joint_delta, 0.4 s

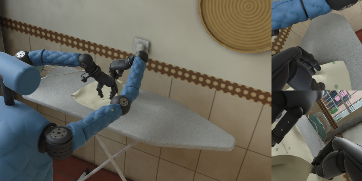R joints 107 24 -56 40 112 -93 -83, 710 -185 976, 22 25 -94, -21 96 20, 0, tips 16 42 123, 24 51 125, 6 47 124, -13 47 121. L joints 126 -12 -92 62 99 -58 9, 563 -217 955, 10 5 -99, -41 91 1, 29, tips 16 -24 124, 26 -69 125, 6 -70 124, -15 -70 121. Torso joints 174. Camera -645 -861 1930, 77 31 -56, 42 -91 7

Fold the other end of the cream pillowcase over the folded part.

R470500533524518536452500t505528486i498481491m500492495r500500500 L512515492538482507524499t500500500i500500500m500500500r500501500
